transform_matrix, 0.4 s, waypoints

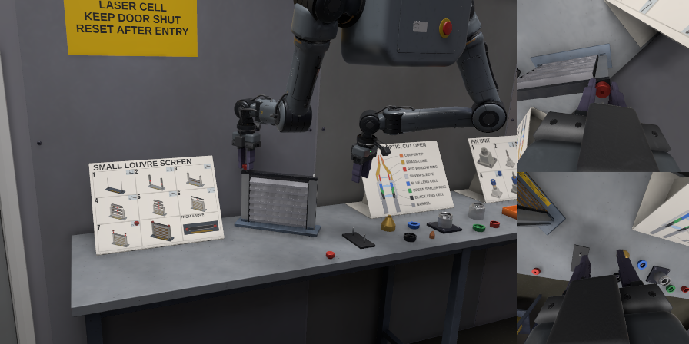R 282 -178 205, 18 -7 -98, 25 -96 11, 50. L 529 155 228, 0 -1 -100, 93 37 0, 27. Base. Camera -867 986 643, 82 -52 -26, -53 -85 2
right matrix: 0.951 0.253 0.178 0.282 0.268 -0.961 -0.066 -0.178 0.154 0.111 -0.982 0.205; gripper: 0.050
left matrix: -0.365 0.931 0.002 0.529 0.931 0.365 -0.006 0.155 -0.007 0.000 -1.000 0.228; gripper: 0.027
base: 0.000 0.000 0.000

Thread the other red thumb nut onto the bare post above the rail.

right matrix: 0.850 0.513 0.120 0.238 0.520 -0.853 -0.034 -0.096 0.085 0.091 -0.992 0.163
left matrix: -0.370 0.929 0.003 0.529 0.929 0.370 -0.007 0.155 -0.008 0.000 -1.000 0.227; gripper: 0.014
